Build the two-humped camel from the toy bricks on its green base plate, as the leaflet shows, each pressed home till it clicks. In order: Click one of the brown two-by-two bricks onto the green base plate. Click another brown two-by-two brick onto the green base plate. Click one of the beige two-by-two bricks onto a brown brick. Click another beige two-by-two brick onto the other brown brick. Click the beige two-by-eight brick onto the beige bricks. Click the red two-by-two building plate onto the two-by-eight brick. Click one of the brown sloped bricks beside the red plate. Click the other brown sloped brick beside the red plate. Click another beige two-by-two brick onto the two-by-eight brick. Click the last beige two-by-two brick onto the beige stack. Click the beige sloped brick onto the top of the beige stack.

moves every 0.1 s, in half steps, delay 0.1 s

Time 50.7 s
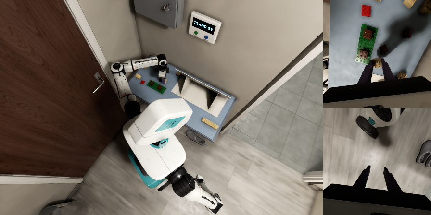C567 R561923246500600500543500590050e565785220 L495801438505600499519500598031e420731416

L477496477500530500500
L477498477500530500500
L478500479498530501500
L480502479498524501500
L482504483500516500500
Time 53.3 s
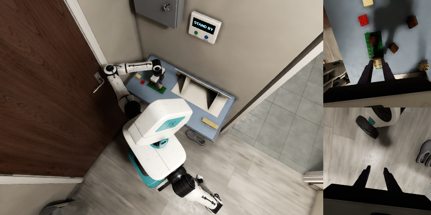C567 R561923246500600500543500590050e565785220 L486803428504600497554501584031e410730412

hold
L499506498
L498504497
hold
L499504498
hold
L499506498
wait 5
L499502498
L499500498
L499498498
L499498498500502500500
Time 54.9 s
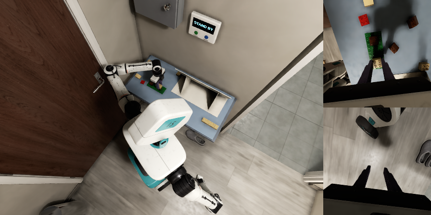C567 R561923246500600500543500590050e565785220 L485803428504600497554500584031e410730412

hold
hold
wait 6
L500502500
L497504499
L497504499
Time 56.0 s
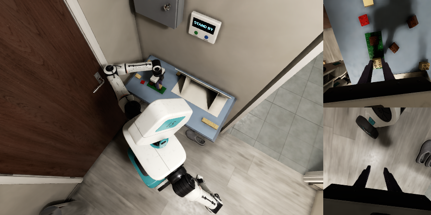C567 R561923246500600500543500590050e565785220 L485803427504600497555501584031e410730412

L500504500
hold
L500504500
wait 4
L500508500
L500512500
L500514500
L498516501
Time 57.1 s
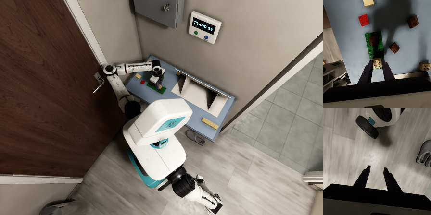C567 R561923245500600500543500590050e565785220 L485804427504600497555500584031e409730411

hold
L498512501
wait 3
L499508503
L499504503
L501500502
L500496500
hold
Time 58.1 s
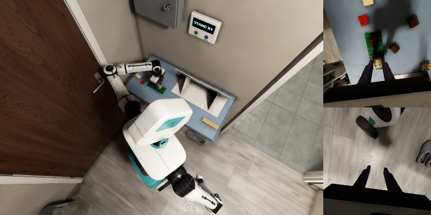C567 R561923246500600500543500590050e565785220 L485804428504600497555501584031e410730411

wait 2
L500502500
hold
L500502500
L500502500500500500514
hold
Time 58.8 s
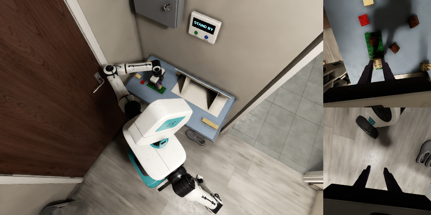C567 R561923246500600500543500590050e565785220 L485804427504600497555500584031e410730411

L500500500
hold
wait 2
L500498500
L500490500
L500480500
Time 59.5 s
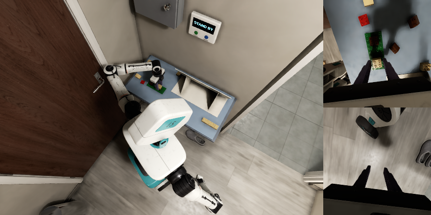C567 R561923246500600500543500590050e565785220 L485804427504600497555501584045e410730411

L500468500
L500462500
L500476500
L500492500
hold
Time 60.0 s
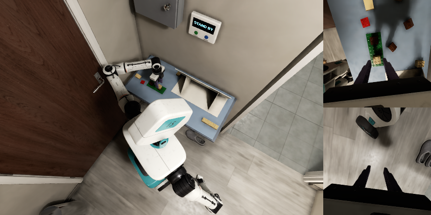C567 R561923246500600500543500590050e565785220 L485797427504600497555500584045e409729411

hold
L498500508500494500500
L494500518500490500500
L490500522500484500500
L488498526502480499500
